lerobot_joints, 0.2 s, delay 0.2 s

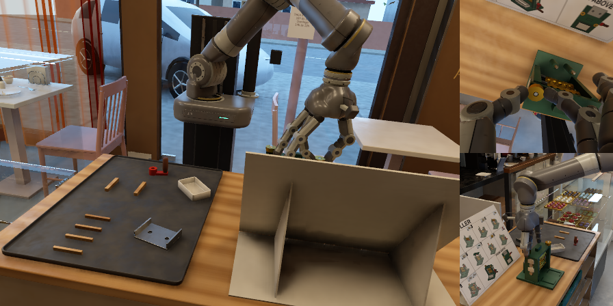R joints -67 38 -41 83 2 83 73, 532 387 166, -1 0 -100, 26 -97 0, 22, tips 0 -25 175, 30 95 176, 0 21 177, -30 97 176. Torso joints 755. Base. Camera 1291 245 464, -91 -10 -39, -14 99 9
{"j1.pos": -66.5, "j2.pos": 37.8, "j3.pos": -41.5, "j4.pos": 82.5, "j5.pos": 2.0, "j6.pos": 82.7, "j7.pos": 73.2, "grip.pos": 15, "thumb_x.pos": 0.0, "thumb_y.pos": -24.7, "thumb_z.pos": 175.4, "index_x.pos": 30.3, "index_y.pos": 95.0, "index_z.pos": 175.9, "middle_x.pos": 0.0, "middle_y.pos": 21.1, "middle_z.pos": 177.2, "ring_x.pos": -30.3, "ring_y.pos": 97.2, "ring_z.pos": 175.7, "t1.pos": 755.0, "forward.pos": 0.0, "left.pos": 0.0, "turn_left.pos": 0.0}

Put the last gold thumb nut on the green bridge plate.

{"j1.pos": -62.8, "j2.pos": 35.7, "j3.pos": -35.1, "j4.pos": 83.0, "j5.pos": -1.6, "j6.pos": 80.4, "j7.pos": 53.2, "grip.pos": 19, "thumb_x.pos": 0.0, "thumb_y.pos": -27.7, "thumb_z.pos": 175.4, "index_x.pos": 30.3, "index_y.pos": 94.7, "index_z.pos": 176.1, "middle_x.pos": 0.0, "middle_y.pos": 24.1, "middle_z.pos": 177.2, "ring_x.pos": -30.3, "ring_y.pos": 96.9, "ring_z.pos": 175.9, "t1.pos": 755.0, "forward.pos": 0.0, "left.pos": 0.0, "turn_left.pos": 0.0}
